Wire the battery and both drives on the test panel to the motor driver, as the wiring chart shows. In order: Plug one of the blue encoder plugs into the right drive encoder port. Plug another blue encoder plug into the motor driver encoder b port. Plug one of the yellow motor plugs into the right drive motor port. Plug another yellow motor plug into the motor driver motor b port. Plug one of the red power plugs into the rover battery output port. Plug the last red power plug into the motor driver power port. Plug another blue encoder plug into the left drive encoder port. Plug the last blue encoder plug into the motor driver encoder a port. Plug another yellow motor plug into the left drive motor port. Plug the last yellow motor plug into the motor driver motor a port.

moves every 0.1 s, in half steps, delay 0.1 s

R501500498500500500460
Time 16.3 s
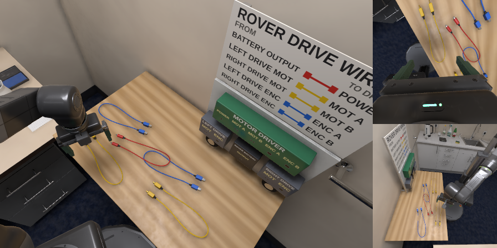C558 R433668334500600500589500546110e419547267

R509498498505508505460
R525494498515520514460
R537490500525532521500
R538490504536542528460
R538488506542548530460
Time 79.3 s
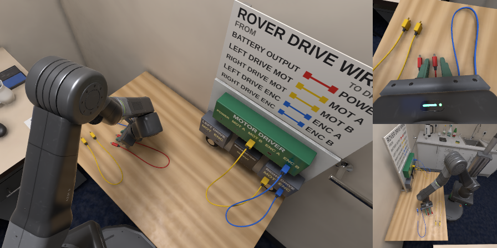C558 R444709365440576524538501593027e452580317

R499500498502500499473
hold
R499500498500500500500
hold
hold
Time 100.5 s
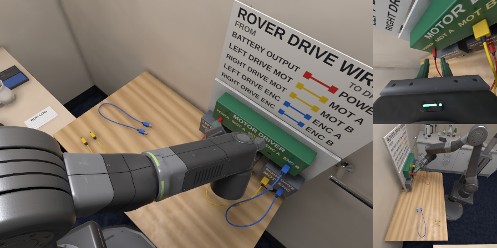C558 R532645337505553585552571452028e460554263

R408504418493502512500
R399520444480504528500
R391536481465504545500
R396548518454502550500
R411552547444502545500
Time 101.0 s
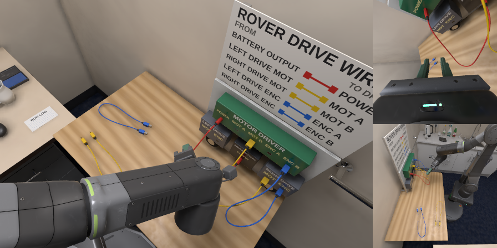C558 R508648320496564576537572441028e443548255

R423554562441504536500
R429552566437508527500
R433550565436514514500
R437548564440518501500
R439548565443522489500
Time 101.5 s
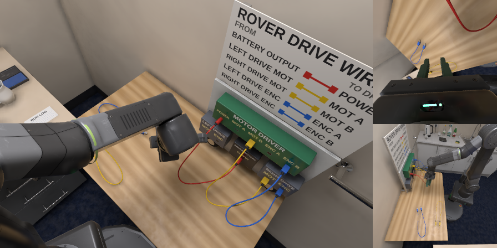C558 R487662335477592533513536408028e443550271

R444546564448526478500
R447546567455528467500
R447544567463528459500
R448544569474530450500
R452542570484530444500
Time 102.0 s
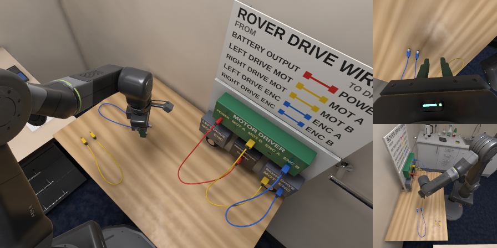C558 R472675353502599490492490401028e435559296

R454546571495530441500
R459552570505528441500
R470562556507522450500
R489568532502514468500
R504562509500508484500
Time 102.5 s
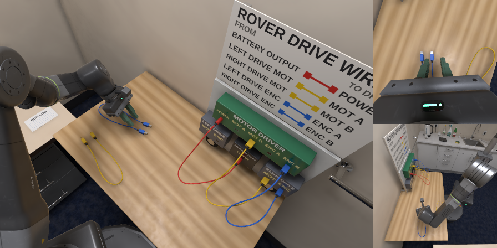C558 R461689372547586479463498407028e419575320

R511542497
R508522494
R503508495
hold
R501500498
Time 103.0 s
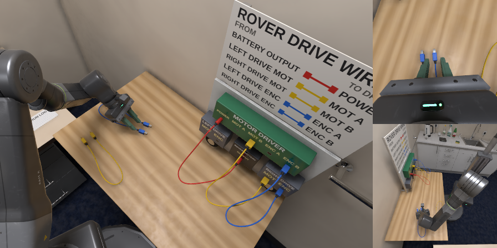C558 R462700373553582477459500409028e418583327

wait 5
R501498496
hold
hold
hold
R505510495
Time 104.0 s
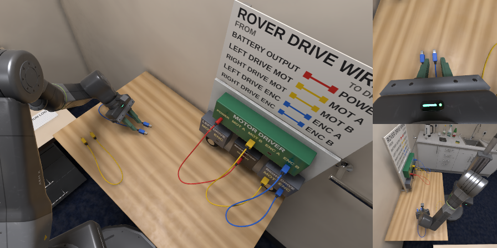C558 R462700373552582477459500409028e419583327

R513522491500498500500
R515532490
R515534491500498500500
R510524492
R505512495
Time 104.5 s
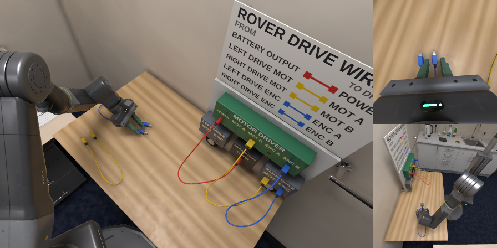C558 R465707372553582477461500408028e421587330

R501504496
hold
hold
R500496500500500500471
R501498498
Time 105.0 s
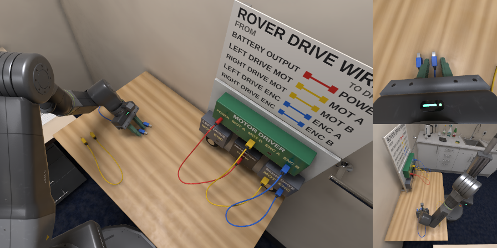C558 R466709371553582477461500408028e421588331

hold
hold
hold
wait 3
R494486500
R491470502
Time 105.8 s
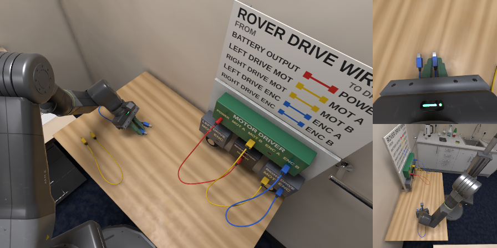C558 R466709371553582477461500408013e421588331

R492446498499494498500
R503430490494486492500
R531436471477472484500
R558452453461460477500
R572468447449456474500
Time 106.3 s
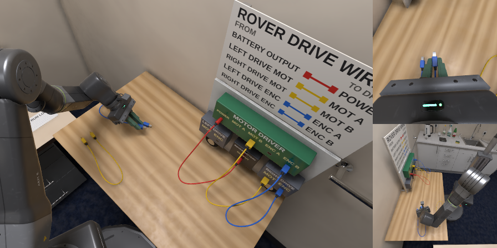C558 R468695369560577478471495404013e420580325

R574478447443456474500
R572484449440460476500
R572486447440462478500
R572484447437464479500
R572484447435466481500
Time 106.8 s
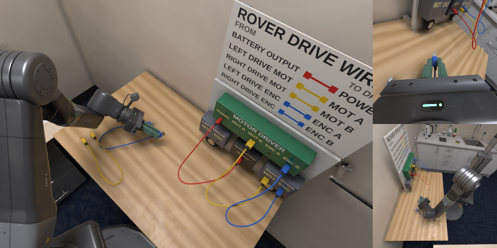C558 R488689356584547474503448415013e427583327

R575486445434470482500
R577486444434472484500
R581486443433472486500
R585486444433474486500
R590486450438480485500
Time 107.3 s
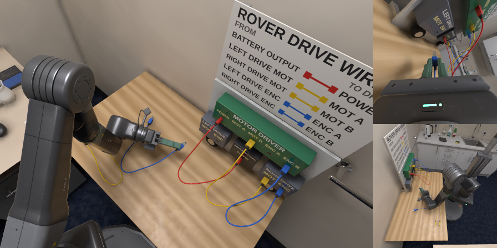C558 R509686342596518480510407464013e445589328

R592488465450486485500
R581490491472492488500
R562494515492498492500
R538496520
R519498515
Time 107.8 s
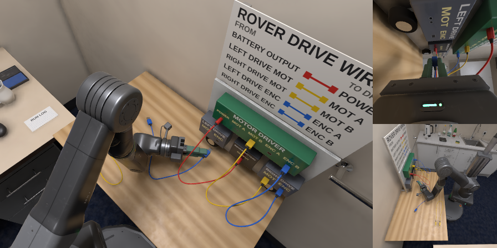C558 R531683336599501487501400501013e467595322

R506498508
R501498502
R500498500
hold
hold
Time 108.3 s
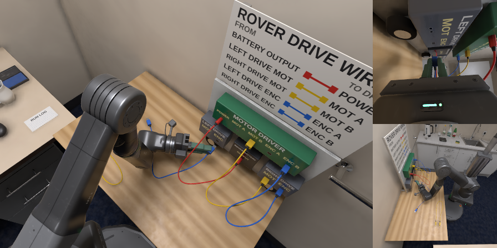C558 R534683339599500487501400500013e469596322

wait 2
R499498502
R500498506501498498500
R500500508
R500500508500498500500
R502498509500498500500
R502496509
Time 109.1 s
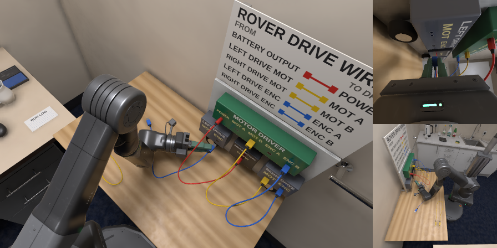C558 R535683341599500488500400500013e468597323

R502498507500498500500
R502500507
R505500505500498500500
R507498506
R507498506
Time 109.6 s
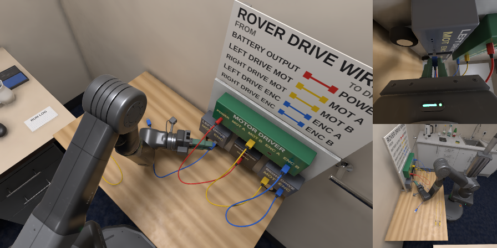C558 R536683343599500490500400500013e469597323

R507498506
R507498506
R506498508
R508498508
R508498508
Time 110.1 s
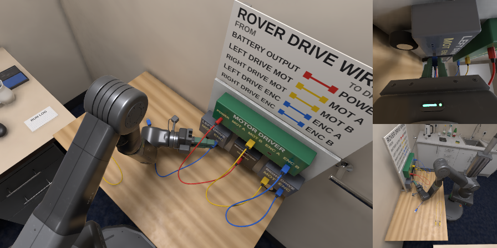C558 R538683345599500489500400500013e469598323

R510498509
R511498511
R513498512
R513498512
R515498514
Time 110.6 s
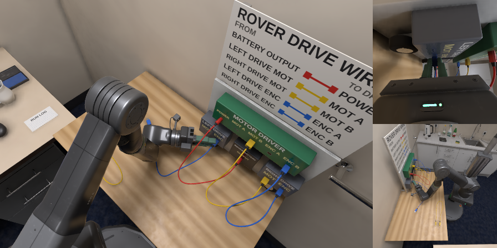C558 R539683346599500488500400500013e470599323

R500500500500498500500
R501498498
hold
hold
hold
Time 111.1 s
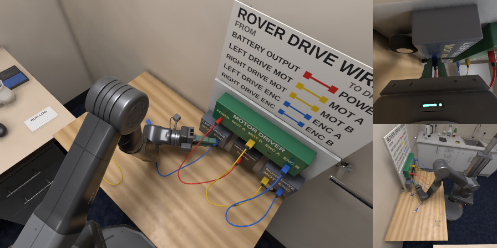C558 R539683346599500488500400501013e470599324

R502498501
R502498501502498501500
R501498498502496501500
R499498496
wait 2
R499498496500502500517
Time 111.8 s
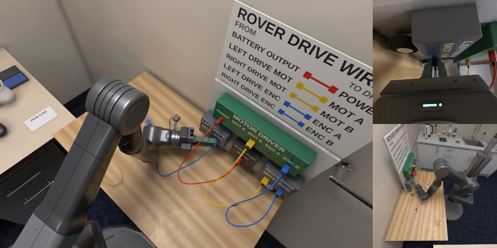C558 R539683346599500490500400500013e470598323

hold
hold
hold
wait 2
R496498499
R485498500
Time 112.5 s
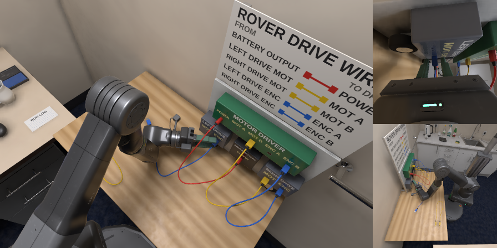C558 R539683346599500489500400500030e470598323

R473498501
R454498500
R441500497494502507500
R433504486480514522500
R435504479471524538500
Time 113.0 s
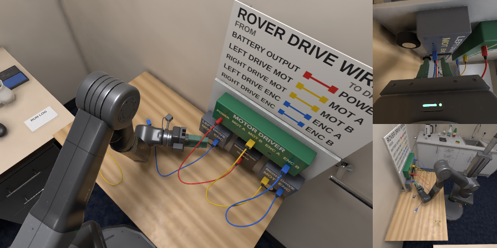C558 R530683346599502489502400502030e463596325

R440504486474528551500
R442502499482528561503
R443502514493522566500
R444502522504514569500
R448502525512508572500
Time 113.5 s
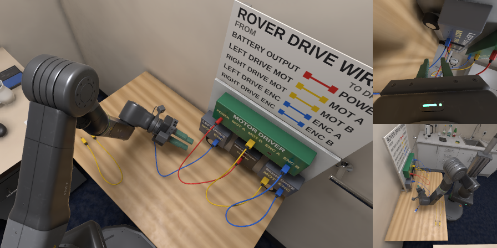C558 R514685344584542465550415516031e445582322

R449500530519502569500
R449498534526494567500
R449494536532490565500
R448492538538486560500
R450490540543484555500
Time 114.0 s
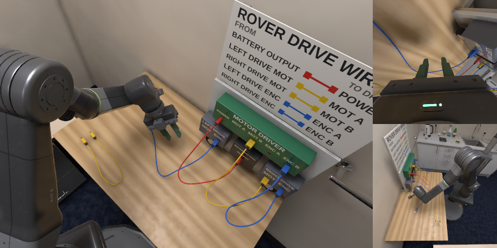C558 R498685354536591482593464506033e442567307

R449488544549482548500
R449486544553482541500
R448482546553482533500
R450480547549486526500
R451480543535490516500
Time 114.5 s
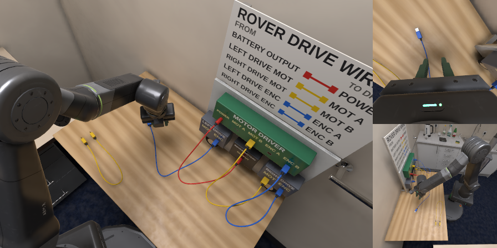C558 R485681368498595530599497515033e444561296

R455484536519492507500
R470490521
hold
R498500499
R499500498
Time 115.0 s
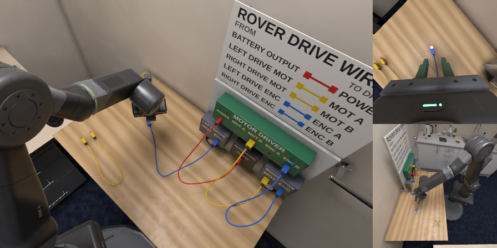C558 R477678374492591541598500519033e442560296

hold
hold
R499502498502500501497
R498518499508496502500
R496538501515490504500
R493554504521484506500
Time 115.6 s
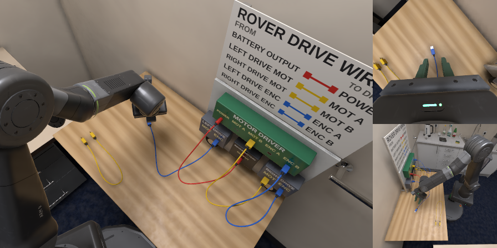C558 R477680374491590543598500520033e443561296

R489560510525482507500
R489560518527482507500
R489556520523484506500
R491544516514492504500
R493528511
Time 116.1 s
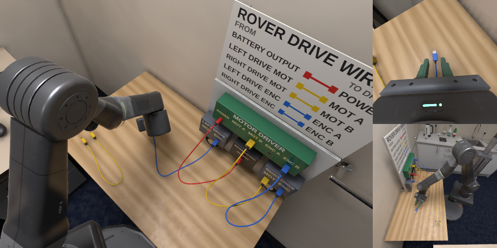C558 R475696378478578559594500535030e455570305

R495514505
hold
hold
hold
hold
R497512503500498500500
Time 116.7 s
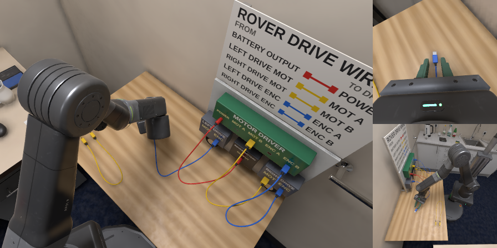C558 R474700380477577560594500535030e457573308

R496524507
R495534511
R494534513
R494526509
R497512503
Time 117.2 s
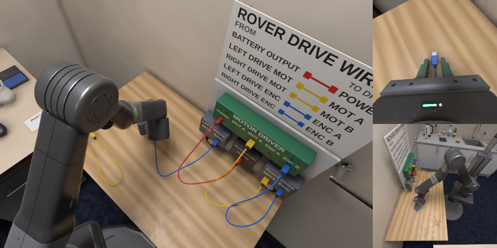C558 R473708383477577560593500536030e458578312

hold
hold
R498498499500500500470
R498500499
hold
hold
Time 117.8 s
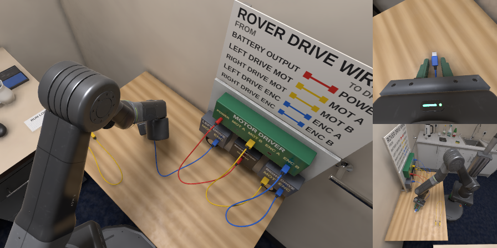C558 R473709383477577560593500536028e459580314

hold
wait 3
R502488494
R503472488
R506450477
R510434463500504500500
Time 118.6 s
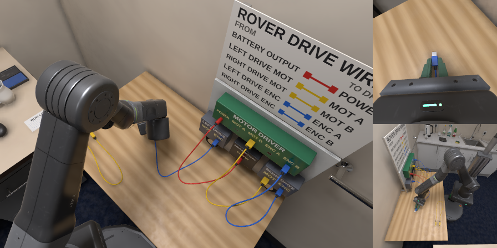C558 R473705382477577560593500536015e458576310

R516418446500512500500
R524412434500518500500
R527414422500524500500
R529418415500530500500
R536422412500532500500
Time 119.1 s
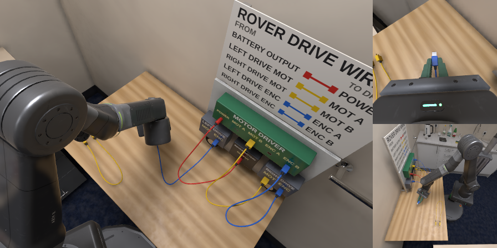C558 R479685367485577562597500524015e452561293

R542428412500532500500
R552434413498530499500
R560438415498530499500
R568444417500532500500
R576450417500532500500
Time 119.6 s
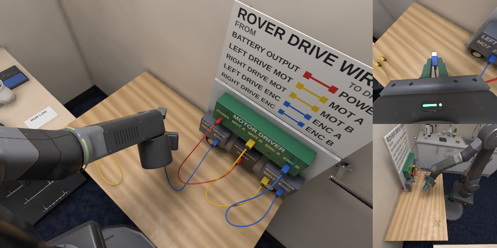C558 R492666344503577564600500495015e441550268

R582454418498532499500
R586456419498532499500
R587458422498532499500
R590460425498532499500
R598470429500532500500
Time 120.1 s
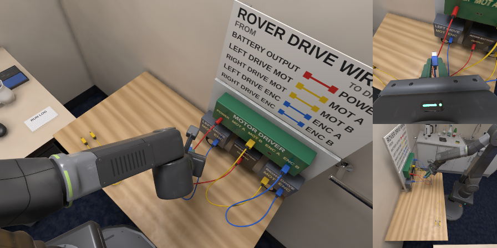C558 R514653322521577560594501466015e437547257

R606480435501532498500
R613494447499532498500
R616504461498532499500
R613510480500526500500
R604512499501520498500
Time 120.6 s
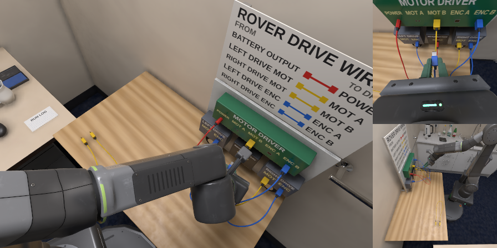C558 R546650306539577551579501439015e451550258

R582508518499512498500
R560502531
R535500530
R517500521
R506500510
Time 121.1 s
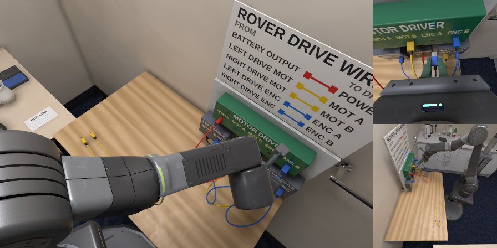C558 R563651310543577547574500433015e461555264

R503498503
hold
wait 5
R498498501
R495500503
R495500503
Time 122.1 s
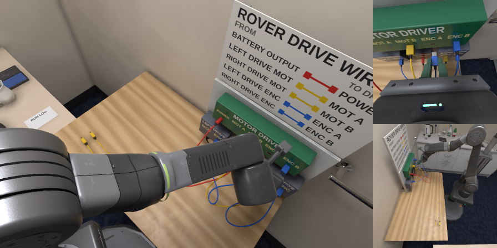C558 R564651312543577547574500433015e463556264

hold
hold
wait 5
R499496502
R501494504
R502492507502500499500
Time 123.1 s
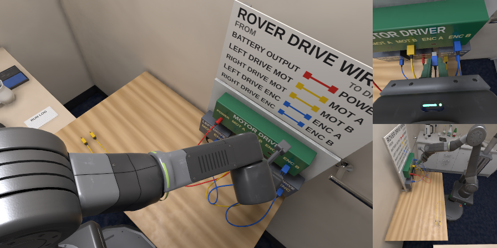C558 R564651312543577547574500433015e462556265

R502492507
R504492507
R504494507
R504496507501500498500
R504498509
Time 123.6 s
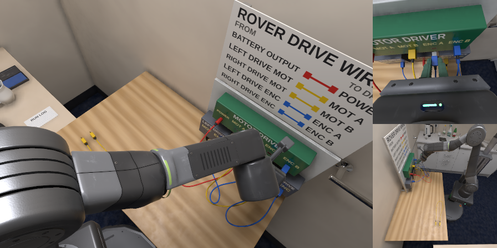C558 R566650314543576548574500433015e463556265

R506498510
R506498508
R504498507
R504498509
R506498510
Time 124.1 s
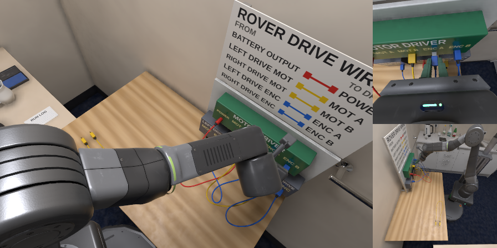C558 R568649316544576548574500433015e465557267

R508500510
R507500512
R509500513
R510500515
R512502516
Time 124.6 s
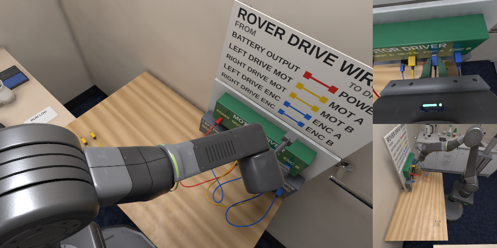C558 R569649317543576548574500433015e466558267

R510500515
R514502518
R499500504500500500500
R499502504502500499500
hold
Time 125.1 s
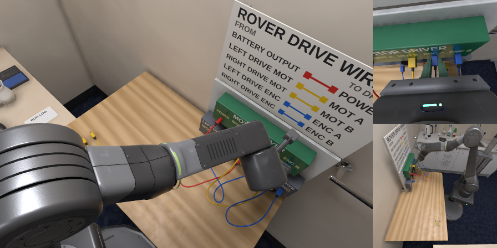C558 R570649318543577547574500433015e466558268

R501502504501500498500
hold
hold
R497502503502500499500
R496502501
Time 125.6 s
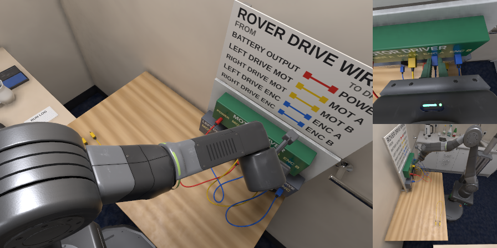C558 R570649318543576548574500433015e466558268

hold
hold
hold
R496500499500500500517
hold
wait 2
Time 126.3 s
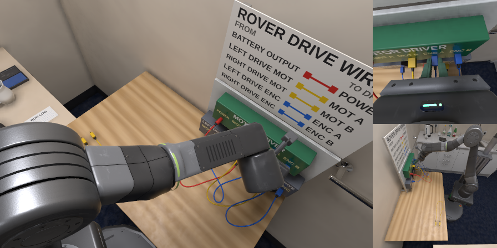C558 R570649318544575549574500433015e466558267

hold
hold
R494494498
R489486493
R480476480
R466470466
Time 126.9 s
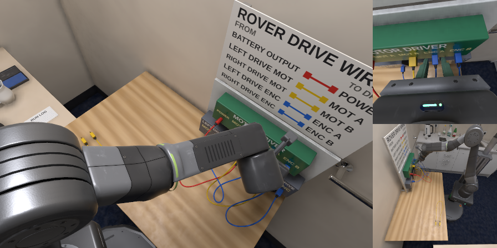C558 R568649317544576549574500433032e464557267

R450470447
R432476430
R420486421498498499500
R412496420
R403508437499492502500
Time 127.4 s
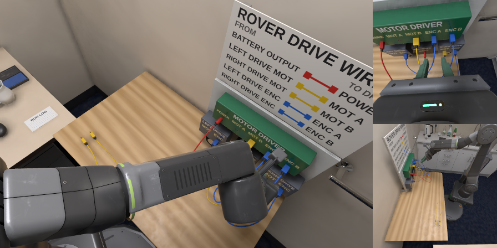C558 R554642301544575549574500433032e449549257

R389518464499482502500
R384526500499474502500
R384532531498468499500
R390538556498464499495
R393538567499462502500
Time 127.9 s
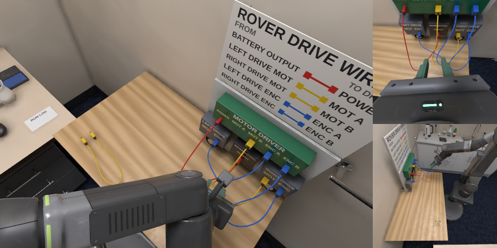C558 R526648295535576555585499447032e432545249

R395538569499462502500
R395538569500462500500
R395538569500462500500
R397538568499462502500
R395538567499462502500
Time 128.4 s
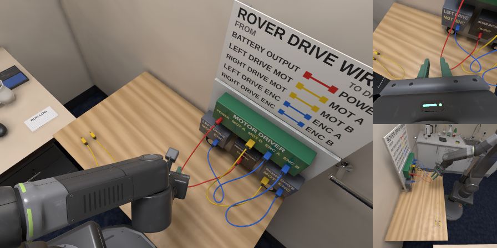C558 R497658313515576563598499479027e429545250

R395538567500462500500
R395538567502462501500
R395538567501462502500
R395538567499462502500
R396538565500462500500
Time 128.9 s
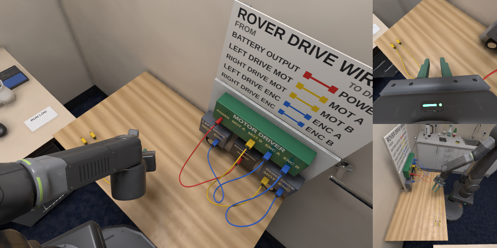C558 R467670332490576564599500516027e433547262

R396538565500464500500
R394538565500464500500
R394538565499462502500
R396540563501462502500
R401546561502464501500
